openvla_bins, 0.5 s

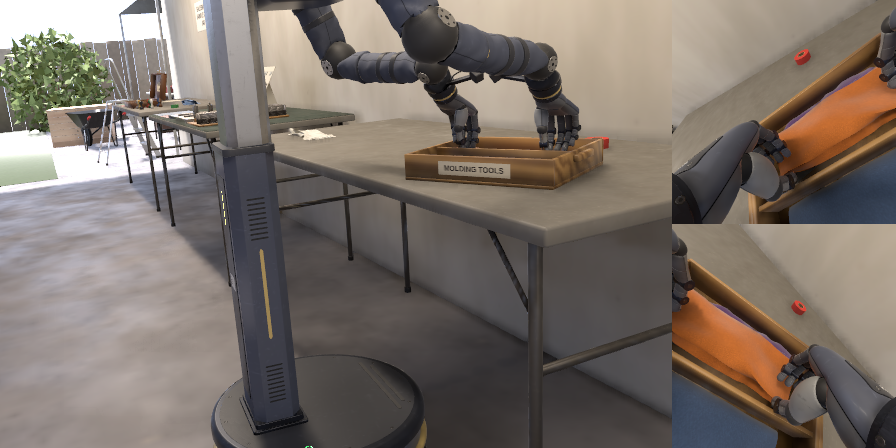R 470 -167 1427, 7 95 29, 64 -27 72, 23, tips 15 28 124, 21 66 125, 4 66 125, -13 67 122, -27 68 109. L 315 -189 1556, 12 96 24, -64 27 -72, 23, tips 15 -28 124, 21 -66 125, 4 -66 125, -13 -67 121, -28 -68 109. Base. Camera 1086, -8 -97 -25

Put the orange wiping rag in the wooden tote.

125 119 123 124 127 131 96 129 123 128 128 131 128 128 131 128 128 131 128 128 132 128 126 119 124 126 127 132 97 128 132 128 128 125 128 128 125 128 128 125 128 128 125 128 128 128 128
